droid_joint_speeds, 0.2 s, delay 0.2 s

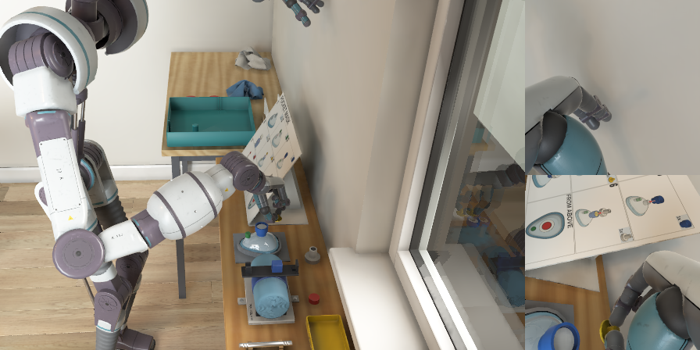R joints 30 36 -36 115 44 -62 -33, 604 -89 111, 37 -7 -93, 32 94 6, 0, tips 24 42 133, 28 69 135, 9 56 79. L joints -25 147 53 129 -112 95 6, 624 168 637, 82 -6 -57, -11 -99 -4, 119, tips 21 13 152, 30 -130 154, 6 -130 154. Torso joints 560. Camera 773 -1442 1131, -14 83 -54, 98 19 4

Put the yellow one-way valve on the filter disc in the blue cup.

[-0.11, 0.07, 0.01, 0.07, -0.03, 0.07, 0.01, 1.00, 0.000, 0.000, 0.000, 0.000, 0.000, 0.000, 0.000, 0.000, 0.000, 0.00, 0.00, 0.00, 0.00, 0.00, 0.00, 0.00, 0.00, 0.000, 0.000, 0.000, 0.000, 0.000, 0.000, 0.000, 0.000, 0.000, 0.000]
